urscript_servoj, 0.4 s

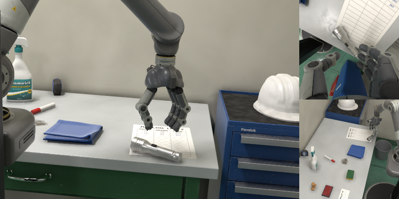R joints 35 26 -24 108 -2 57 -18, 361 -416 114, -1 0 -100, 47 -88 0, 53, tips 0 -39 176, 30 37 178, 0 37 178, -30 37 178. Torso joints 807. Camera -930 -460 534, 96 6 -26, 8 -99 6
servoj([0.6036, 0.4623, -0.4120, 1.8806, -0.0308, 0.9904, -0.3110])
rq_move(165)
set_thumb([0.000, -0.039, 0.176])
set_index([0.030, 0.037, 0.178])
set_middle([0.000, 0.037, 0.178])
set_ring([-0.030, 0.037, 0.178])
set_torso([0.807])

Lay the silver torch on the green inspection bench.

servoj([0.7001, 0.4665, -0.2871, 1.8886, -0.0743, 0.9434, -0.7426])
set_thumb([0.000, -0.040, 0.176])
set_index([0.030, 0.038, 0.178])
set_middle([0.000, 0.038, 0.178])
set_ring([-0.030, 0.038, 0.178])
